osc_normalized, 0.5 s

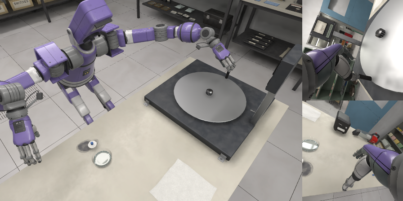R 469 -470 150, 0 0 -100, 91 -42 0, 96, tips 15 -12 123, 21 106 124, 4 106 125, -13 107 122. L 728 512 148, 51 29 -81, -77 58 -27, 53, tips 15 -15 125, 21 -85 124, 4 -82 124, -13 -78 122. Camera 1046 -463 830, -47 51 -72, 72 69 2

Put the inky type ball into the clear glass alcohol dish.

[0.000, 0.000, 0.000, 0.000, 0.000, 0.000, -1.00, 0.000, 0.000, 0.000, 0.000, 0.000, 0.000, 0.000, 0.000, 0.000, 0.000, 0.000, 0.000, 0.034, -0.712, 0.023, 0.125, 0.257, -0.160, -0.09, 0.000, 0.000, 0.000, 0.005, 0.013, 0.004, 0.003, 0.008, 0.006, 0.000, 0.000, 0.000]
